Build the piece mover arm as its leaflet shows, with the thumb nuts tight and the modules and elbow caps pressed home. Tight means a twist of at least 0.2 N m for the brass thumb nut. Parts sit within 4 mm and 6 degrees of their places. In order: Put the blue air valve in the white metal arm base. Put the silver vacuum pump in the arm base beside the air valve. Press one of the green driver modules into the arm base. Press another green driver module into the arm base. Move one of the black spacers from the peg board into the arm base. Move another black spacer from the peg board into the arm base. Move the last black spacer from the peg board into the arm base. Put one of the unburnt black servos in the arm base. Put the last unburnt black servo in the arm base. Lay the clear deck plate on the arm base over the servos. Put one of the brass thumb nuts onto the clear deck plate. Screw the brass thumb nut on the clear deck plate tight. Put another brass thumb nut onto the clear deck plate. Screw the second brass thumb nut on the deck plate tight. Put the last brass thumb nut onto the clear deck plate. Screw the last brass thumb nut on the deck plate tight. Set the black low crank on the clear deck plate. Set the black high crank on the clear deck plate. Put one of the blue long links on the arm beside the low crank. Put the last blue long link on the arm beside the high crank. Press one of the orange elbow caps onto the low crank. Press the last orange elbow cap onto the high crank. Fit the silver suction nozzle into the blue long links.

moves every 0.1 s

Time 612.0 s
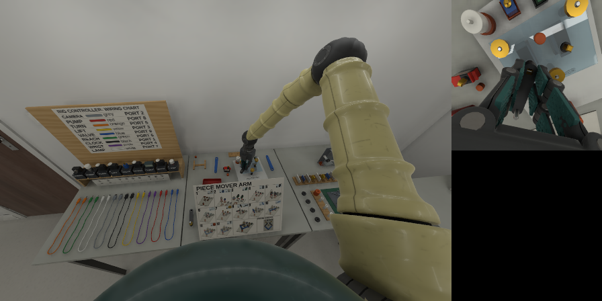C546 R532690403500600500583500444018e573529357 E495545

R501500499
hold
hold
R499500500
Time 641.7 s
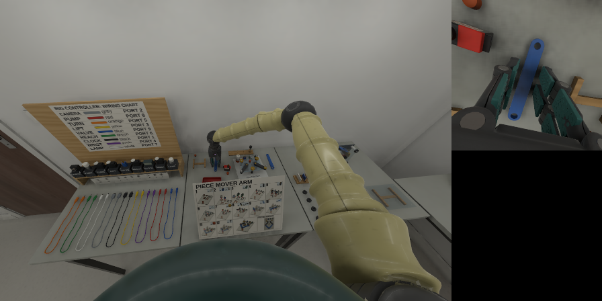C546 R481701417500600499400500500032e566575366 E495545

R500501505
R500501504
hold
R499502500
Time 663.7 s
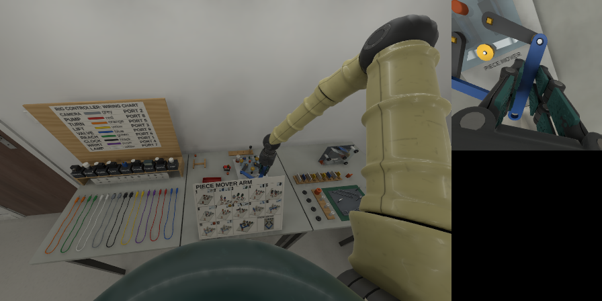C546 R557683388500600500588500452019e594518347 E495545

R500503500
R500503499
R499503499
R499502499
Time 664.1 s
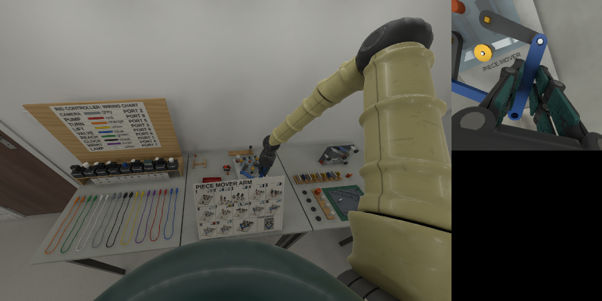C546 R557685388500600500588500453019e593519348 E495545

R499502499
R499503499500500501500
R499503499
R500503499
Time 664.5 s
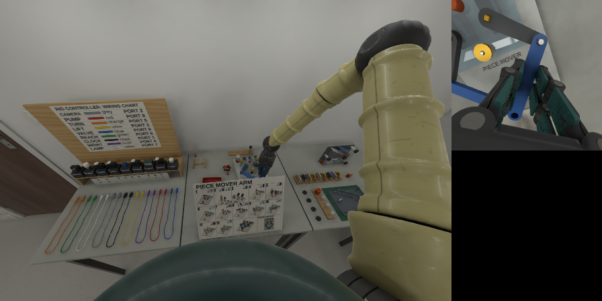C546 R557686388499600500588500453019e594520348 E495545

R500500500500500500500
hold
hold
R499499499
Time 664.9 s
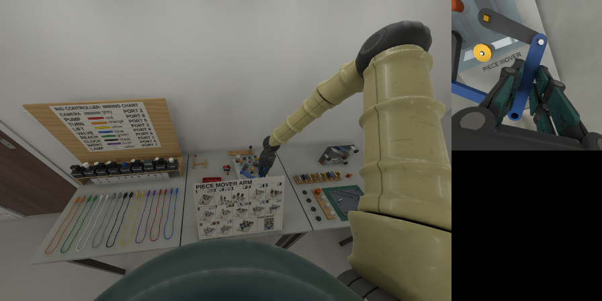C546 R557686388499600500588500453019e595521348 E495545

hold
hold
R500500500500500500514
R500500500500500500512
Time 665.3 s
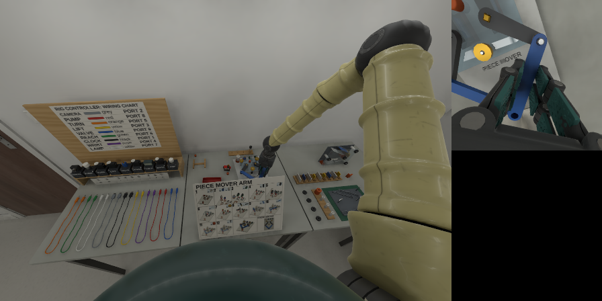C546 R557686387499600500588500453020e594520348 E495545

hold
hold
hold
hold
hold
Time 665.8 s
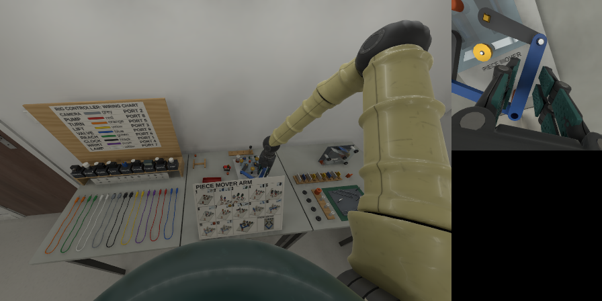C546 R557686388499600500588500453032e594520348 E495545

R499492499
R498483499
R486480501501498499500
R470484504500496499503e484491501
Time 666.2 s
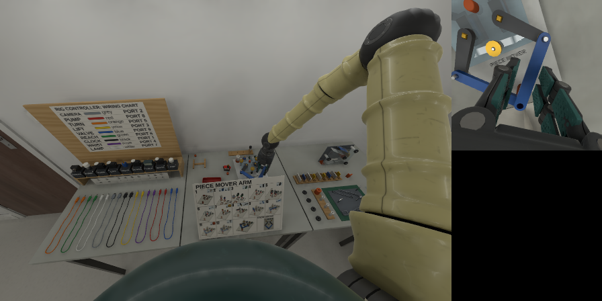C546 R552679388500600501589500454032e592516347 E495545

R459491506500492500503
R456498507500488500494
R456501506500486500500e476508511
R456501505500486500500
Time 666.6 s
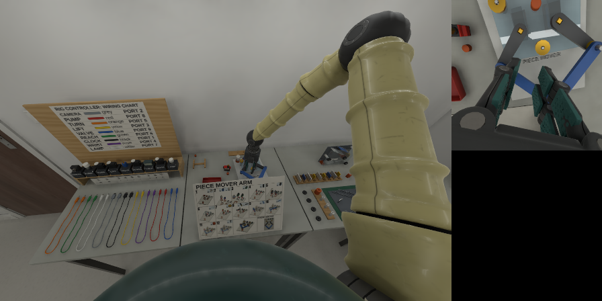C546 R534678390500600500596500471029e583517350 E495545

R456500504500486500500e478509509
R456501504500485500500
R457504505500486500500
R458508506500489501500e477515510
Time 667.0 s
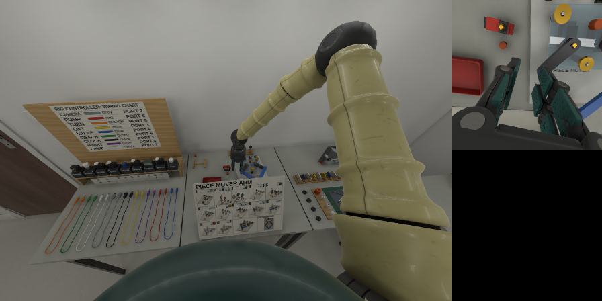C546 R514679392501600500600499492029e571521354 E495545

R463517506500493501503
R470526507501497500500e474526513
R480531504
R490531501500500501494
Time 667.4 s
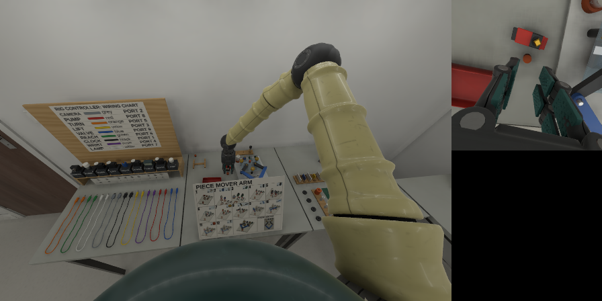C546 R503689394501600500600499497033e561532359 E495545

R497525500
R500517500
R500510499501500500504
R500506499
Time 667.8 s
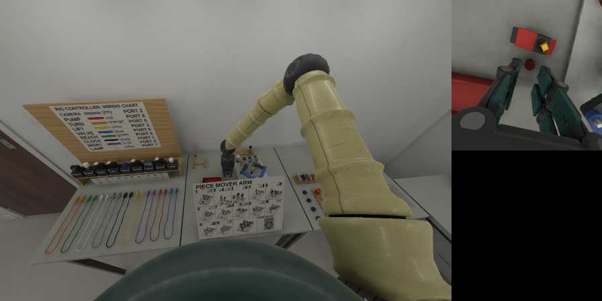C546 R502698394500600500600500497027e557538361 E495545

R500504500
R501504501
hold
R500501500
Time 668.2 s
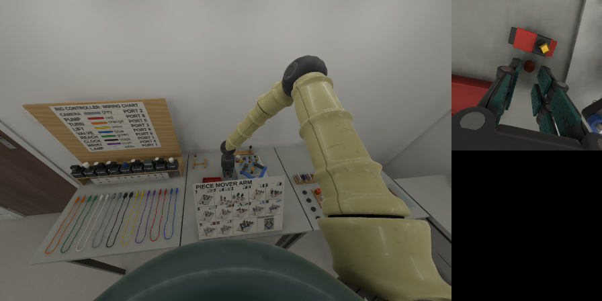C546 R503700394500600500600500497027e556539361 E495545

hold
hold
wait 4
R500500500
hold
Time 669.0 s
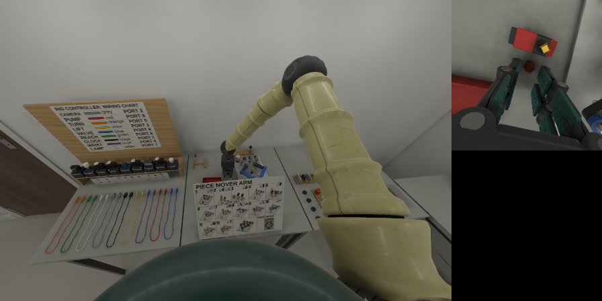C546 R503700394500600500600500497027e556539362 E495545

R500501500
R500503500
R499506500e502507502
R499506501500501500500
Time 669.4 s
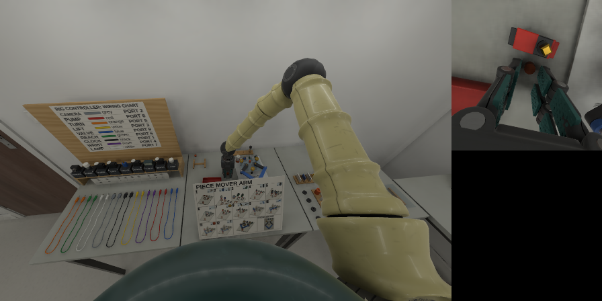C546 R503701394500600500600500497027e557541362 E495545

R500506501
R500504500
R499502499
hold
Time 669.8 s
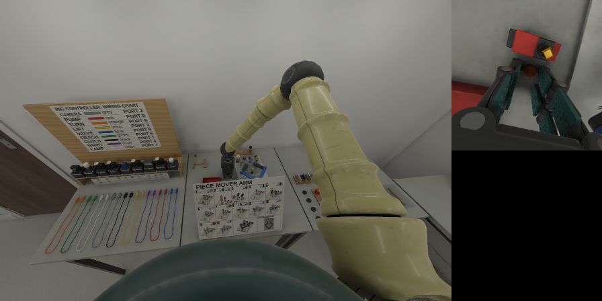C546 R502703395500600500600500496027e556543362 E495545

R500500500500500500473
hold
hold
hold
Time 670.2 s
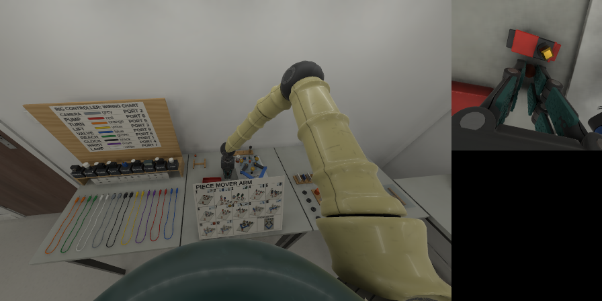C546 R502703395500600500600500496015e556543362 E495545

hold
hold
R500492499500499500500
R500482499
R500471499500498500500
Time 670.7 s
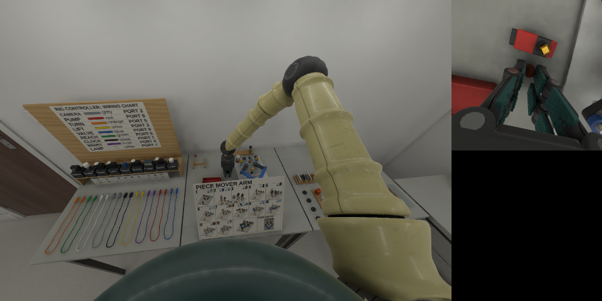C546 R502698394500600500600500497015e557540361 E495545

R502464499500497500500e516475492
R510463496499497500500
R519468493499497500500
R528478491
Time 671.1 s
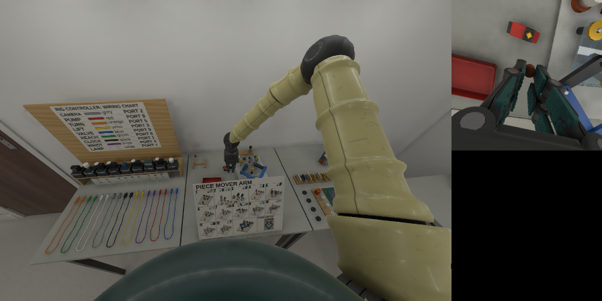C546 R509683392500600500600500502015e565528357 E495545

R533487490500498500500e530486490
R532494490499497500500
R529496492
R521497494500499500500
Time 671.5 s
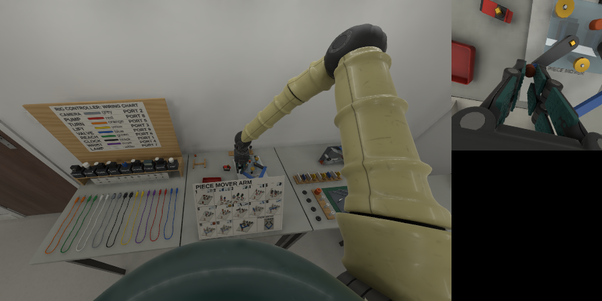C546 R522680389499600500600501504015e577522353 E495545

R512498496500499499500
R505501498500499499500
R501503499
R500503500
